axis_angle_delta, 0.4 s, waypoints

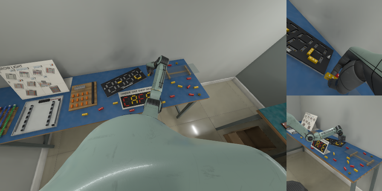R 725 -257 101, 2 0 -100, 97 24 2, 1, tips 20 41 148, 21 70 150, 8 53 81, -13 50 72. Base. Camera 96 -18 799, 50 -14 -86, -26 -96 0

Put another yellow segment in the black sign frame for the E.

position: 8.4 9.8 -1.3; rotation: 0.43 -0.70 -0.57 0.9; gripper: 0.0; thumb: 0.0 0.5 -0.2; index: 0.0 -0.4 -0.1; middle: 0.0 0.0 0.1; ring: 0.0 0.0 0.1
